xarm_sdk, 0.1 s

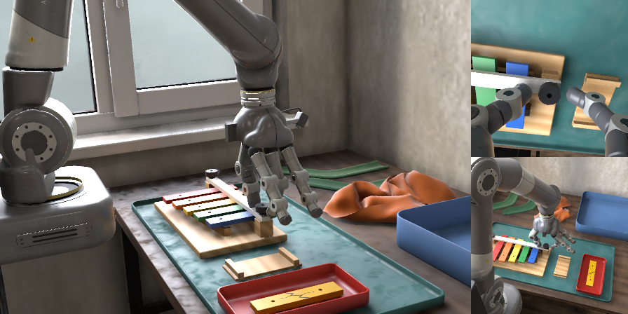R 422 -120 845, 0 0 -100, 11 -99 0, 42, tips 0 -34 176, 30 123 159, 0 32 178, -30 124 157. Camera 22 -1067 1197, 34 91 -25, 93 -36 -5
arm.set_servo_cartesian([422.4, -120.2, 844.9, 179.8, -0.1, 6.3])
arm.set_gripper_position(234)
arm.move_thumb(0.0, -33.6, 176.1)
arm.move_index(30.3, 123.0, 158.6)
arm.move_middle(0.0, 31.6, 178.2)
arm.move_ring(-30.3, 124.4, 157.2)

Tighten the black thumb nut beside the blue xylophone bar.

arm.set_servo_cartesian([422.3, -120.3, 845.1, 179.8, -0.1, 29.8])
arm.set_gripper_position(236)
arm.move_thumb(0.0, -33.8, 176.1)
arm.move_index(30.3, 125.0, 156.6)
arm.move_middle(0.0, 31.7, 178.2)
